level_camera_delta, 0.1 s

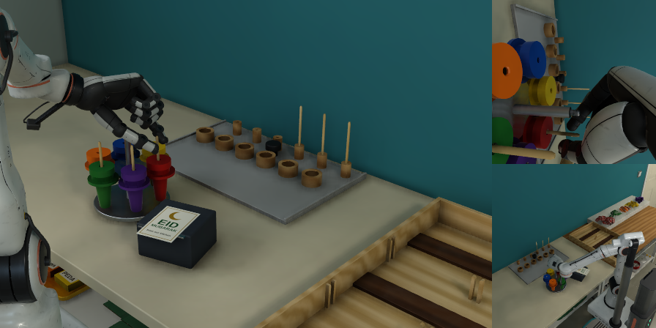R -189 617 1364, 73 65 -22, 38 -12 92, 6, tips 22 47 177, 22 86 178, 9 62 105, -14 57 94, -30 56 84. Base. Camera 779, 0 44 90, 100 0 0

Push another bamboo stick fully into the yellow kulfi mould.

R500499500500500500499t500500500i500500500m500500500r500500500l500500500 B500500500
